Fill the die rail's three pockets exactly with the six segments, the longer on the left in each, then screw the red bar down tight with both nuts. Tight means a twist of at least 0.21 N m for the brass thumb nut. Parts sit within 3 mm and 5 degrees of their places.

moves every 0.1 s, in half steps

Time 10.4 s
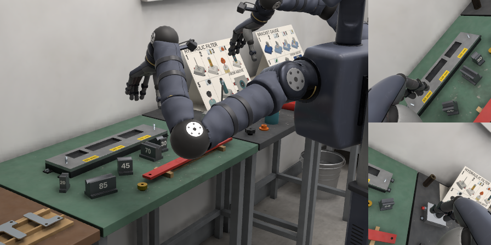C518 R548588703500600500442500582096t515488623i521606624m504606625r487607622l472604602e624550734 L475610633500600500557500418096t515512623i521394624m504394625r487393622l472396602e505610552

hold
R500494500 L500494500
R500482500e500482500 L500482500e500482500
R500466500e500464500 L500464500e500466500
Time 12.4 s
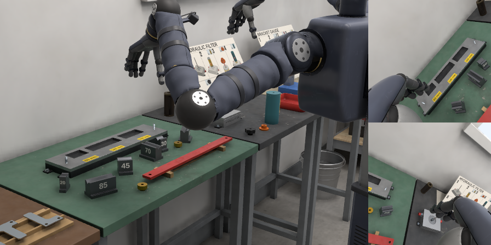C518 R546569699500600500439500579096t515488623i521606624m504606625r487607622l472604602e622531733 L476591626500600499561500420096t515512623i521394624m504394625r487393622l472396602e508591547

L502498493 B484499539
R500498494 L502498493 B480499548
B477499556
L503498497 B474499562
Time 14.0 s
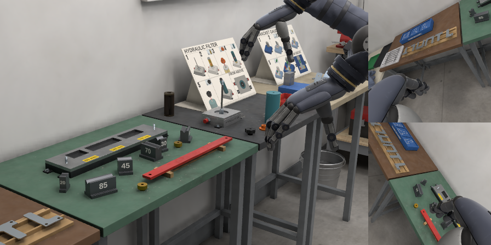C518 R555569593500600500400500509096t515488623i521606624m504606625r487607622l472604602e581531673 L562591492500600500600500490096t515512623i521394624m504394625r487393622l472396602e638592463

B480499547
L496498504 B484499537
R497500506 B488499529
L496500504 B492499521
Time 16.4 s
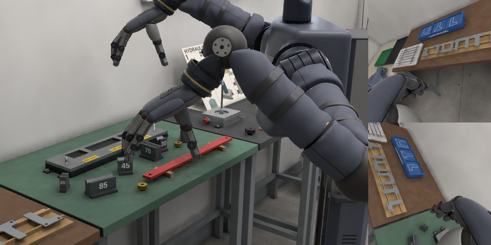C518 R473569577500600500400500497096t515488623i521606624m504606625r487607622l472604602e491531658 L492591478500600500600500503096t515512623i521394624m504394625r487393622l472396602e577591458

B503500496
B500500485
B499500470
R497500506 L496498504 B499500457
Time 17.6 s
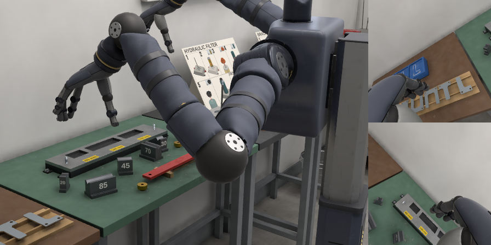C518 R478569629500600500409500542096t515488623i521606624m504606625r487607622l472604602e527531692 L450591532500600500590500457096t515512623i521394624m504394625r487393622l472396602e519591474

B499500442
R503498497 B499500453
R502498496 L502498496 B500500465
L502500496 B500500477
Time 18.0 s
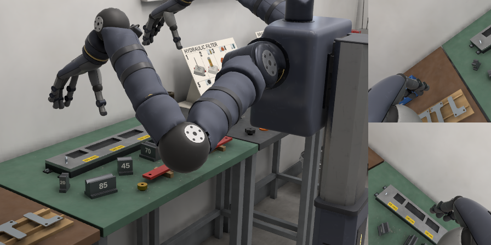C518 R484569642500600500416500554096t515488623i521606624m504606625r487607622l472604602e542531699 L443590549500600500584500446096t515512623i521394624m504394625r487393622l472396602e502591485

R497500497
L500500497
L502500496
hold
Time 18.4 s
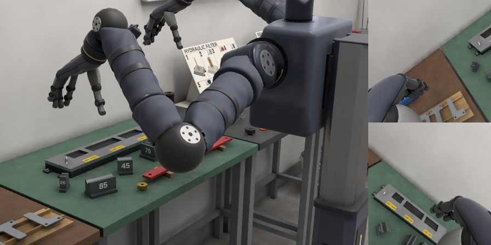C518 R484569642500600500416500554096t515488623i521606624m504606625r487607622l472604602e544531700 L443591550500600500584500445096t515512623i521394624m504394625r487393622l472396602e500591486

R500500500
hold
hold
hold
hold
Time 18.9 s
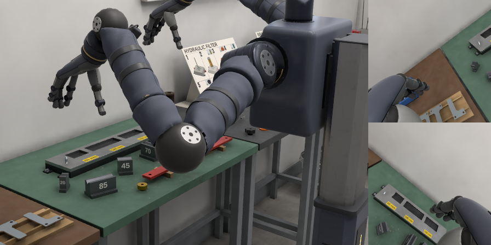C518 R484569642500600500416500554096t515488623i521606624m504606625r487607622l472604602e544531699 L443591550500600500584500445096t515512623i521394624m504394625r487393622l472396602e500591486

hold
Li501500500r500508501l500501501
Li502500500m501500500r500538496l502520507
Lm502500500r502563471l505552498
Li502500500r502554450l507563471
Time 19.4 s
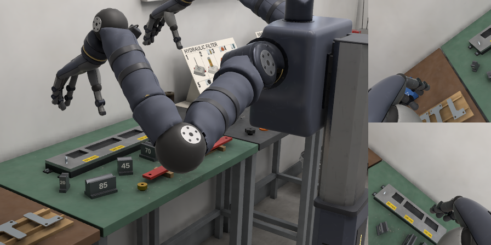C518 R484569642500600500416500554096t515488623i521606624m504606625r487607622l472604602e544531699 L443591550500600500584500445096t515512623i523395624m505394625r487433616l474419609e500591486

Lr502527451l505542452
Lr501505472
Ll500500482
hold
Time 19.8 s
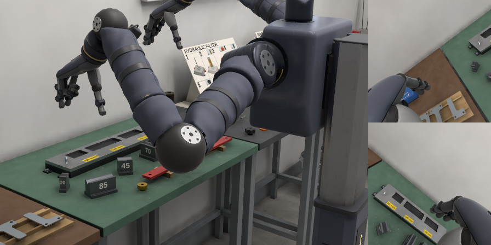C518 R484569642500600500416500554096t515488623i521606624m504606625r487607622l472604602e544531699 L443591550500600500584500445096t515512623i524395624m506394625r490460567l478461562e500591486

Lr500500499l501500498
Ri501500500r500492501l500499501
Ri502500500m501500500r500462496l502480507
Rm502500500r502437471l505448498
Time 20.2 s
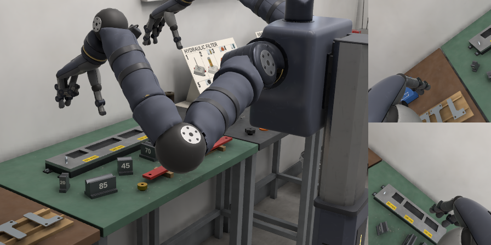C518 R484569642500600500416500554096t515488623i522605624m504606625r487582621l473592607e544531699 L443591550500600500584500445096t515512623i524395624m506394625r490460566l479461560e500591486

Ri502500500m502500500r502446450l507437471
Rr502473451l505458452
Rr501495472
Rl500500482
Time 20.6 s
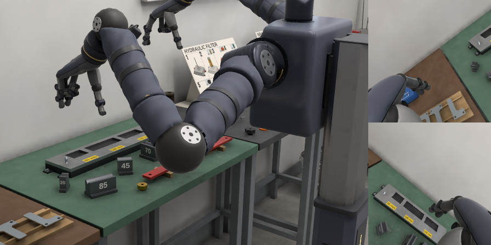C518 R484569642500600500416500554096t515488623i524605624m506606625r490540568l478538563e544531699 L443591550500600500584500445096t515512623i524395624m506394625r490460566l479461560e500591486

hold
Rr500500499l501500498
R500502497497500500500
R500506489490500498500
R501512480482500498500e500508506
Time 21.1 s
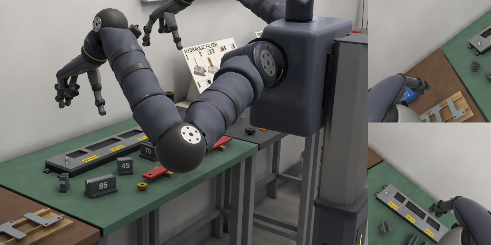C518 R484570641500600497416502554096t515488623i524605624m506606625r490540566l479539560e543532700 L443591550500600500584500445096t515512623i524395624m506394625r490460566l479461560e500591486

R499516473476502498500e501508507
R501518466469502496500e498512507
R503518456462504495500e498516510
R506516448455506493500e500518511
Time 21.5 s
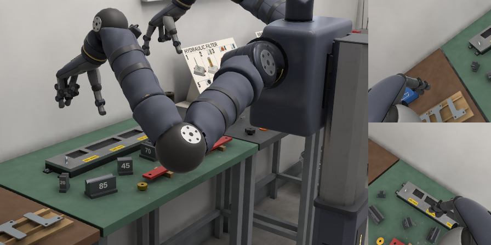C518 R484573633503597475417517554096t515488623i524605624m506606625r490540566l479539560e543534701 L443591550500600500584500445096t515512623i524395624m506394625r490460566l479461560e500591486

R507514441448508489500e498524513
R507508435440510486500e498528516
R506498431434514483500e498530516
R508488429430518478500e500534517
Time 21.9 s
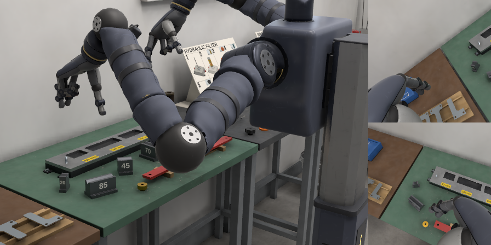C518 R486574617508576436425547546096t515488623i524605624m506606625r490540566l479539560e543540704 L443591550500600500584500445096t515512623i524395624m506394625r490460566l479461560e501591486

R506474431423524474500e501538518
R503460436417528468500e502540520
R497448445415530462500e502542520
R488436459412532456500e504542518
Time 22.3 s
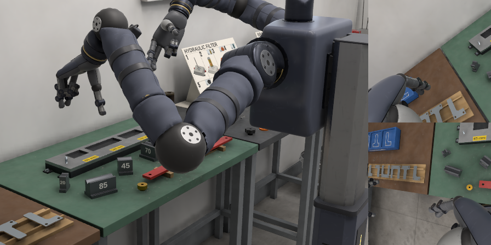C518 R486564602504525403448583520096t515488623i524605624m506606625r490540566l479539560e543548708 L443590550500600500584500445096t515512623i524395624m506394625r490460566l479461560e500591486

R478426474408534449500e506548521
R465422495405536444500e505548517
R451424518403538438500e508548517
R439432544401540434500
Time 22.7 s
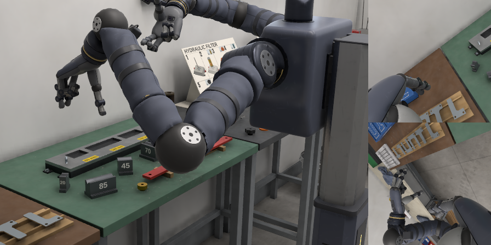C518 R477546600474462411484592465096t515488623i524605624m506606625r490540566l479539560e544557711 L443591550500600500584500445096t515512623i524395624m506394625r490460566l479461560e500591486

R430444566400540429500
R423462587399538428500
R418486605397538426500
R416514621397540426500
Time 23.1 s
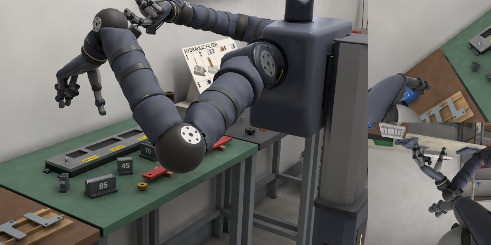C518 R459536619426442466505545411096t515488623i524605624m506606625r490540566l479539560e546568715 L443591550500600500584500445096t515512623i524395624m506394625r490460566l479461560e500591486

R423542631399540428500
R433568635399542431500
R445588640399544433500e520550509
R461602639399544436500e522544509
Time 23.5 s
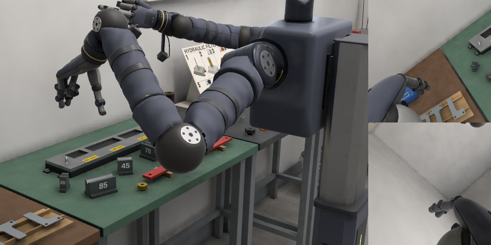C518 R443551651404486523481474405096t515488623i524605624m506606625r490540566l479539560e550578717 L443591550500600500584500445096t515512623i524395624m506394625r490460566l479461560e500591486

R478610637400548441500e527542511
R496620627404550448500e524538508
R515626615409552451500e522534506
R531626600416554455500e521530505
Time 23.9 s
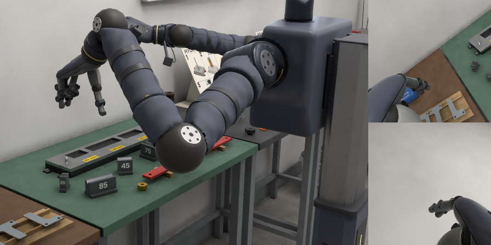C518 R442579679424549542435438456096t515488623i524605624m506606625r490540566l479539560e556587719 L443591550500600500584500445096t515512623i524395624m506394625r490460566l479461560e500591486

R543624583425556458500e520528503
R552618569432554460500e520526503
R559608557440552463500e520524503
R564598547449552466500e518524502
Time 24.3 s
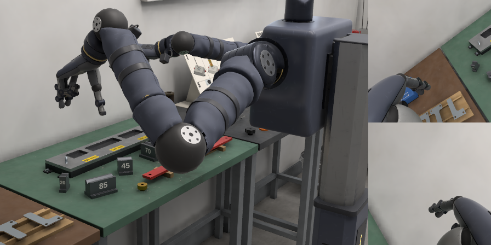C518 R454606694459587529413454517096t515488623i524605624m506606625r490540566l479539560e561593720 L443591550500600500584500445096t515512623i524395624m506394625r490460566l479461560e500591486

R564586536457548469500e518522502
R563574529464544474500e516516502
R559562521471540475500e517514503
R553552516475534477500e511512500
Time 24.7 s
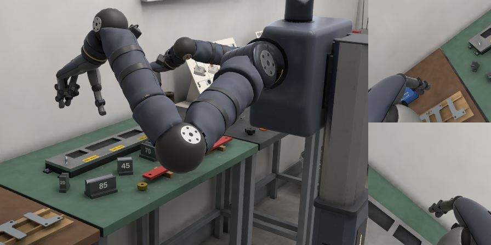C518 R469623700485598512419481555096t515488623i524605624m506606625r490540566l479539560e565597721 L443591550500600500584500445096t515512623i524395624m506394625r490460566l479461560e500591486

R546540511481528480500e508508500
R538532508486522485500e507504502
R527522505490516490500e506506500
R518514502495510491500
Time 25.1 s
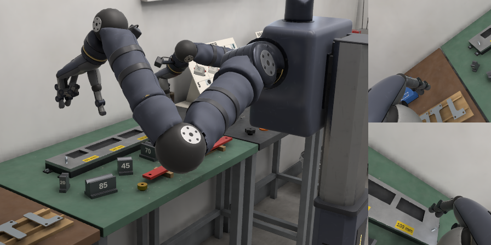C518 R478631701498600501428497570096t515488623i524605624m506606625r490540566l479539560e567599721 L443591550500600500584500445096t515512623i524395624m506394625r490460566l479461560e500591486

R510506502497504494500
R503502500499502499500
hold
hold
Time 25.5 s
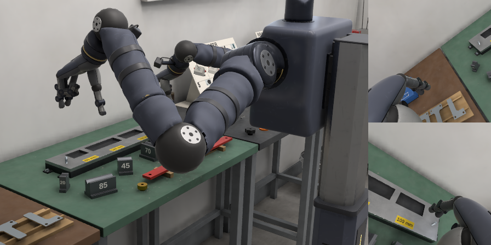C518 R479632701500600500430500571096t515488623i524605624m506606625r490540566l479539560e567599721 L443591550500600500584500445096t515512623i524395624m506394625r490460566l479461560e500591486

hold
hold
Le493514510
Le485526517
Le484528518
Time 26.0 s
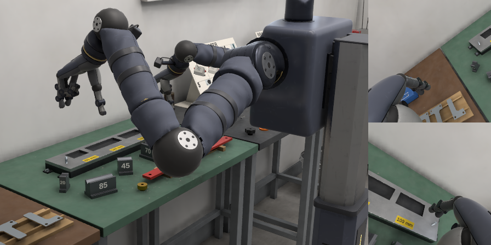C518 R479632701500600500430500571096t515488623i524605624m506606625r490540566l479539560e567599721 L443591550500600500584500445096t515512623i524395624m506394625r490460566l479461560e499594488

Le484528521
Le482526522
Le482524522
Rt500504501i500493501m500496500 L500502503500502500500t500496501i500507501m500504500e485524522
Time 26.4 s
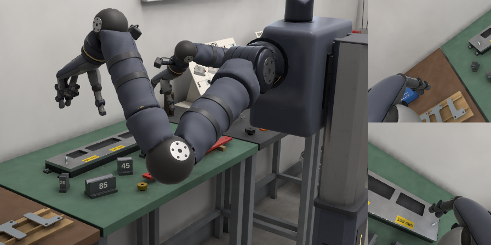C518 R479632701500600500430500571096t515488623i524605624m506606625r490540566l479539560e567599721 L443591550500600500584500445096t515512623i524395624m506394625r490460566l479461560e495600492

R500504500t500512501i500485501m500488500 L491512520500508500500t500488501i500515501m500512500e493508510
R500512500t500511501i500486501m500488500 L483528538500516500500t500489501i500514501m500512500e497494500
R500518500t500513500i500489500m500488500 L474544557500526500500t500487500i500511500m500512500
R500520500t500512500i500489500m500488500 L467554573500534500500t500488500i500511500m500512500
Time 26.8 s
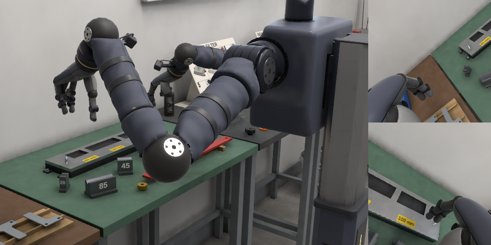C518 R479634701500600500430500571073t515502624i524588626m506592625r490540566l479539560e568600721 L438598559500600499574499433072t515498624i524412626m506408625r490460566l479461560e494599494

R499524501t500513500i500489500m500488500 L464558581501538501500t500487500i500511500m500512500e474484511
R500528503t500506500i500496500m500489500 L464560584501538501500t500494500i500504500m500511500e464484520
R501530501t500504500i500496500m500495500 L462562585501538501500t500496500i500504500m500505500e457488530
R500528500t500503500m500496500 L462562582503538500500t500497500m500504500e453512547
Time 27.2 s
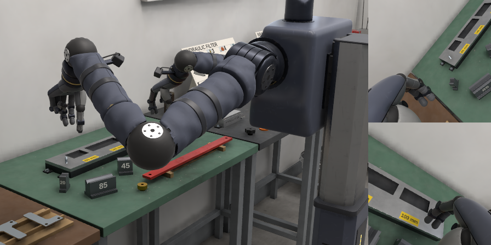C518 R479640701500600500430500571054t515512624i524580626m506580625r490540566l479539560e569602720 L430611577500600498553498415053t515489624i524420626m506420625r490460566l479461560e486595497

R500526500t500504500 L462562585503538500500t500496500e451544571
R500526500i500498500m500497500r500500499 L461562587504540502500i500502500m500503500
R500526500t500511499i499494499m500494499r500500498l500501498 L462562588503540503500t500489499i499506499m500506499r500500498l500499498
R500524500t500501500i500500499m501500500r500501500l500501500 L464562587501538501500t500499500i500500499m501500500r500500499l500499500
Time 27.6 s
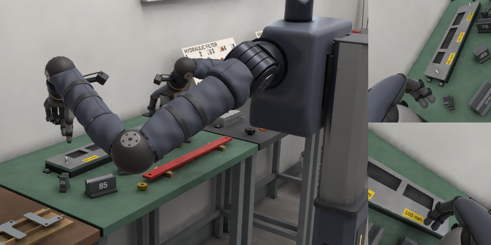C518 R479646701500600500430500571041t515519624i523575625m506575625r490540565l479539559e569605719 L422625595500600500526499403041t515481624i523425625m506425625r490460565l479461559e476604515

R501524501i500502500m500502500 L465560585501538501500i500498500
R503524500r500500501l500500501 L467562581501538501500r500500501l500500501
R501522499 L470566570501532501500
R500520500 L476568556501526501500
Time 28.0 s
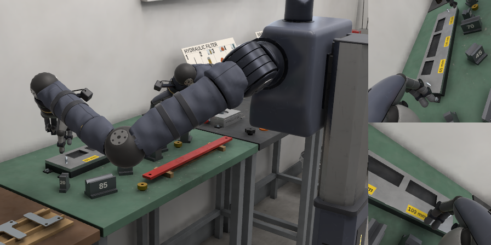C518 R479651702500600500430500571048t515516624i524579625m506579625r490540566l478539560e570607718 L415639611501600500500500400047t515484624i524421625m507422625r490460566l478461560e469610535

R500518500 L485570539501518501500
R501516499 L492568524501510501500
R501514499 L495562510
R500510500 L497548503499502501500
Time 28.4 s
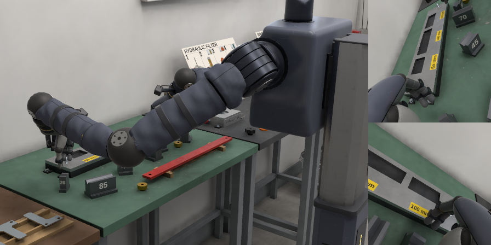C518 R479654701500600500430500571048t515516624i524579625m506579625r490540566l478539560e571609718 L413653616501600500493500400048t515484624i524421625m507422625r490460566l478461560e469613544

L500526500
R500502500 L500508500501500501500
hold
hold
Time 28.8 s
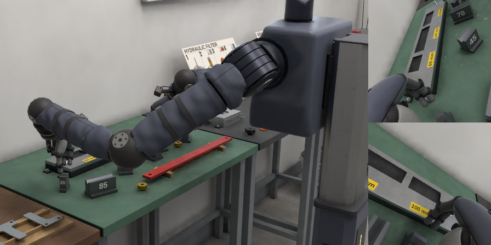C518 R479655702500600500430500571048t515516624i524579625m506579625r490540566l478539560e571609717 L413655616500600500493500400048t515484624i524421625m507422625r490460566l478461560e470614544

hold
hold
R500522497t500506500i500495500m500495500e501502499 L500522500t500494500i500505500m500505500
R500542497 L500542500
R501546499i500495500m500495500 L500546500i500505500m500505500
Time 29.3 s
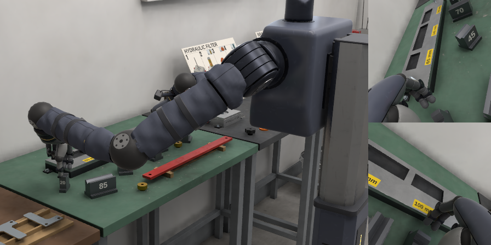C518 R479659701500600500430500571041t515519624i524575625m506575625r490540566l478539560e571610717 L413659616500600500493500400040t515481624i524425626m507426625r490460566l478461560e470615545

R500538500t500504500i500495500m500495500 L500538500t500496500i500505500m500505500
R500524500t500504500i500495500m500495500 L501524499t500496500i500505500m500505500
R500512500t500504500i500495500m500495500 L500512500t500496500i500505500m500505500
Rt500504500i500495500m500495500 Lt500496500i500505500m500505500
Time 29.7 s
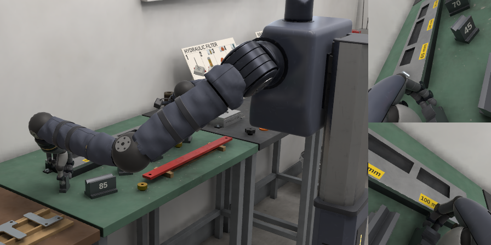C518 R479665701500600500430500571031t515524625i524569625m506569625r490540566l478539560e571612715 L413665616500600500493500400030t515476624i524431626m507431625r490460566l478461560e471617546

Rt500499500i500495500m500495500 L501500501500502500500t500501500i500505500m500505500
R501500501t500499500i500494500m500495500 Lt500501500i500505500m500503500
Rt500508498i500497499m500497499 L500500500500500500500t500493499i500503499m499503499
Rt502523493i499492497m500493496r500500497l501500498 Lt502478494i499508497m499508496r500499498l501500498
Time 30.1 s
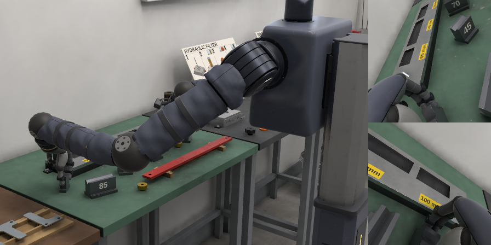C518 R479665701500600500430500571027t515523625i524565626m506565626r490540566l478539560e571612716 L413665616500600500492500400027t515477625i524435626m507435626r490460566l478461560e471617546

Rt503535487i498487495m500488494 Lt503466488i498513495m499514494r500500497
Rt504536486i497484494m499485493r500500497l501500497 Lt504464486i498516495m499516493l501500497
Ri497483494r500500497l501500497 L501496501500498500500i498517494m499517493r500500497
R500490500m499484493r500500497 L503478509500496500500r500500497l501500497
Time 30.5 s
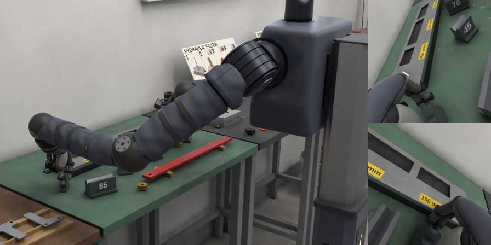C518 R479665701500600500430500571024t515527624i523566625m506566625r490540563l479539557e572612715 L413665616500600500493500400024t516474624i524435625m506435625r490460563l479461557e471617546

R500480500r500500497l500500498 L501458518500492500500t503466486r500500497
R497468503r500500497l500500498 L500452538500480500500i497517494r500500497l500500498
R496462507500498500500 L501458557500470500500r500499497l500500498
R487458515r500501497l500501498 L504464568500466500500
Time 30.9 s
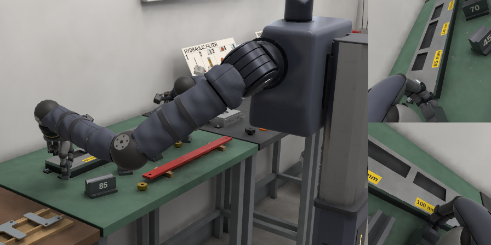C518 R478660702500600500430500571024t515527624i523566625m506566625r490540559l479539554e571610717 L413657624500600500507500400024t515473624i524434625m505435625r490460559l479461554e470616548

R478460523500496500500 L504466571500464500500m500517492r500499498l500499498
R472472529500494500500 L502466569500462500500
R466480534500494500500t503534486r500501499l500501498e483478505 L502466569500462500500
R465486539500494500500e482480504 L504466571501464501500r499499499l500499499
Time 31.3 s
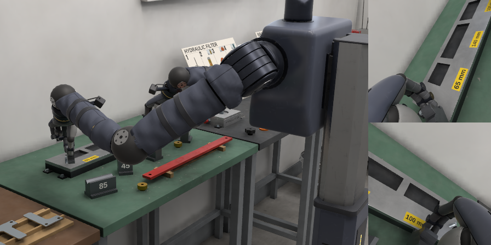C518 R472654708501600500427501568024t515527624i523566625m506566625r490541557l478541552e568606718 L413650639501600500534500406024t515473624i524435625m506435625r490459557l479460552e470616556

R464486540501492501500e480484499 L504466571500464503500
R465490539501492501500r499501499e482486498 L502466569499464501500
R465488539499492501500 L502466569500464500500r500499499l500499499
R465490539500494500500 L504472568500462500500
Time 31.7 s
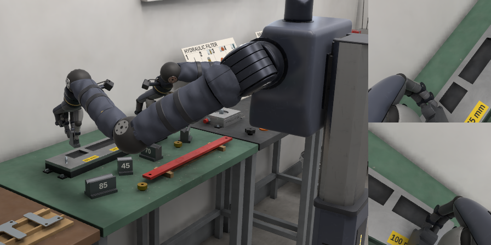C518 R464653717501600500423501564024t515527624i523566625m506566625r490542556l478541551e563603717 L414644654500600500558500418024t515473624i524435625m506435625r490458557l478459552e469614569

R464488540501494501500 L504480568500462500500
R465490536501494501500 L504500565501466501500
R471494533501494501500 L503520558501470501500
R478504523500494500500 L503540541500478500500
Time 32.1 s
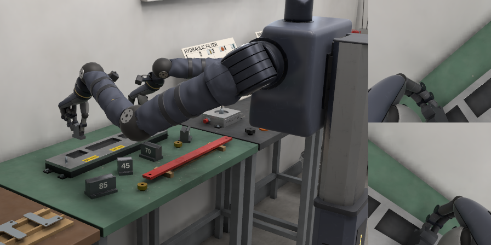C518 R457652725500600500420500560024t515527624i523566625m506566625r490542556l478541551e557601715 L414644668500600500577500436024t515473624i524435625m506435625r490458556l478458551e472611584

R485512517 L504552524499488501500
R491514505 L503554509499494501500
R497514500 L501542501
R501506499 L503522497
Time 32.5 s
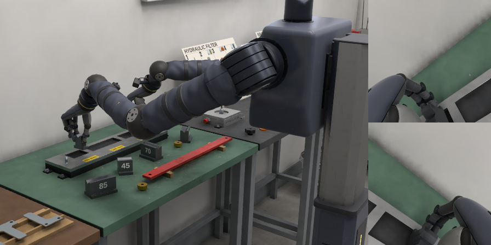C518 R454655727501600500419501559024t515527624i523566625m506566625r490542556l478541551e555601713 L414655672500600499581499441024t515473624i524435625m506435625r490458556l478458551e475612589

R503500500501500501500 L501504499501500501500
hold
hold
hold
hold
